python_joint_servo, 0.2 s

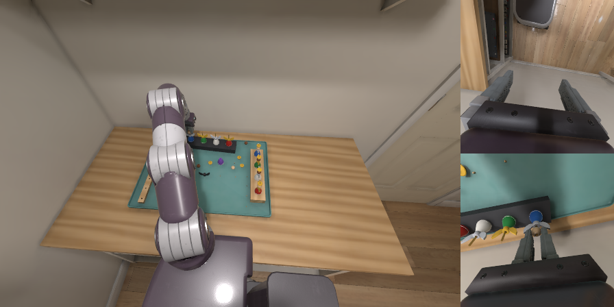R joints 74 56 8 66 -8 37 27, 203 -742 910, -2 -24 -97, 100 -7 0, 18. L joints -16 4 25 97 0 54 16, 404 88 1074, 0 0 -100, 0 100 0, 94. Torso joints 725. Base. Head -86 52. Camera -53 -78 1594, 4 -61 -79, -100 -7 0
right.servo_j([1.284, 0.978, 0.134, 1.159, -0.148, 0.645, 0.465])
right.gripper.move(0.018)
left.servo_j([-0.281, 0.072, 0.431, 1.697, 0.001, 0.943, 0.280])
left.gripper.move(0.094)
torso.move(0.725)
base.move(0.000, 0.000, 0.000)
head.move(-1.499, 0.909)

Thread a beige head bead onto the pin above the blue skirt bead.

right.servo_j([1.289, 0.978, 0.134, 1.160, -0.134, 0.642, 0.451])
right.gripper.move(0.033)
head.move(-1.497, 0.909)
